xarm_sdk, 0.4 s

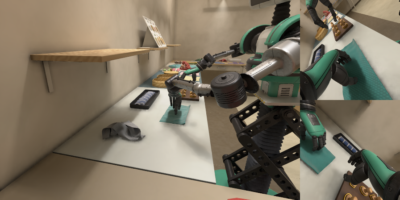R 421 -219 128, 17 3 -98, 97 17 18, 40, tips 15 19 124, 21 74 125, 4 74 125, -12 75 122, -27 77 109. L 457 -13 25, 0 -1 -100, 6 100 -1, 60, tips 15 -9 124, 21 -84 125, 4 -84 125, -13 -85 122, -27 -87 109. Base. Camera 377 911 406, 25 -91 -33, -97 -26 0
right.set_servo_cartesian([420.7, -218.5, 128.4, 169.9, -0.1, 100.0])
right.set_gripper_position(353)
right.move_thumb(15.3, 19.3, 123.8)
right.move_index(20.6, 74.3, 125.2)
right.move_middle(3.9, 73.9, 124.8)
right.move_ring(-12.3, 74.6, 121.7)
right.move_little(-27.5, 76.6, 108.7)
left.set_servo_cartesian([457.2, -13.0, 25.5, -179.6, 0.1, 176.4])
left.set_gripper_position(532)
left.move_thumb(15.0, -9.1, 124.2)
left.move_index(20.9, -84.4, 125.4)
left.move_middle(3.8, -83.9, 125.0)
left.move_ring(-12.8, -85.0, 121.6)
left.move_little(-27.5, -86.8, 109.3)
base.move(0.0, 0.0, 0.0)

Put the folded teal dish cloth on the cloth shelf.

right.set_servo_cartesian([420.9, -218.5, 128.2, 169.9, -0.1, 100.0])
right.set_gripper_position(358)
right.move_thumb(15.4, 18.5, 124.5)
right.move_index(20.6, 74.4, 125.1)
right.move_middle(3.9, 74.0, 124.8)
right.move_ring(-12.5, 74.6, 121.8)
right.move_little(-28.3, 76.6, 109.4)
left.set_servo_cartesian([456.2, -12.5, 18.6, -179.6, 0.1, 176.4])
left.set_gripper_position(533)
left.move_thumb(15.0, -8.8, 124.2)
left.move_index(20.9, -84.6, 125.4)
left.move_middle(3.8, -84.1, 125.0)
left.move_ring(-12.7, -85.2, 121.6)
left.move_little(-27.5, -87.4, 109.3)
base.move(0.0, -0.2, 0.0)
